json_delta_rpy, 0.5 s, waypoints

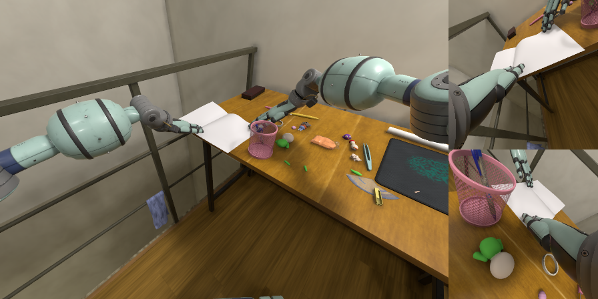R 694 -228 742, -5 -11 -99, 43 90 -12, 29, tips 55 104 74, 27 143 97, 4 153 101, -17 145 98. L 654 118 724, 3 -1 -100, -88 46 -3, 30, tips 55 -104 74, 27 -143 97, 4 -155 100, -18 -145 97. Camera 130 -4 1124, 78 -3 -62, -4 -100 0

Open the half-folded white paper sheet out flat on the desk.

{"right": {"position": {"x": -0.3, "y": -1.3, "z": -3.5}, "rotation": {"roll": -0.8, "pitch": 0.6, "yaw": 0.1}, "grip": 0.28, "thumb": {"thumb_x": 0.9, "thumb_y": -0.4, "thumb_z": 0.0}, "index": {"index_x": 0.2, "index_y": -0.3, "index_z": 0.3}, "middle": {"middle_x": 0.0, "middle_y": -5.0, "middle_z": 6.0}, "ring": {"ring_x": 0.1, "ring_y": -0.9, "ring_z": 0.8}}, "left": {"position": {"x": -1.6, "y": 0.8, "z": -6.8}, "rotation": {"roll": 1.0, "pitch": 2.2, "yaw": 0.1}, "grip": 0.30, "thumb": {"thumb_x": 0.3, "thumb_y": 0.0, "thumb_z": -0.2}, "index": {"index_x": 0.2, "index_y": 0.0, "index_z": 0.0}, "middle": {"middle_x": 1.5, "middle_y": 2.3, "middle_z": 0.0}, "ring": {"ring_x": -0.2, "ring_y": 0.1, "ring_z": 0.4}}}
